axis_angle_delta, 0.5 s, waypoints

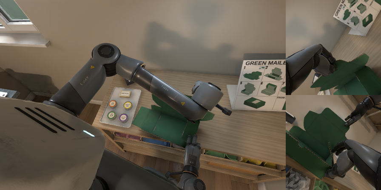R 357 -131 859, 63 6 -78, 77 9 63, 67, tips 17 5 124, 27 88 125, 6 89 125, -13 40 67. L 511 -93 1049, -1 26 -97, -100 1 1, 0, tips 17 -39 123, 24 -51 124, 6 -52 124, -14 -43 56. Base. Camera 112 -113 1649, 45 36 -82, 44 -89 -15

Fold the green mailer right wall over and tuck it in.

right position: 1.8 0.3 -0.1; rotation: -0.14 0.97 0.17 2.6; gripper: 6.7; thumb: -0.1 0.0 0.0; index: 0.0 0.0 0.0; ring: 0.0 0.0 0.0
left position: 0.0 0.0 -0.2; rotation: -0.06 0.96 0.29 0.3; thumb: 0.8 -3.6 -2.0; index: -0.2 2.3 -1.2; middle: 0.0 1.7 -0.9; ring: 0.0 0.0 0.0
base: 0.0 0.0 0.0
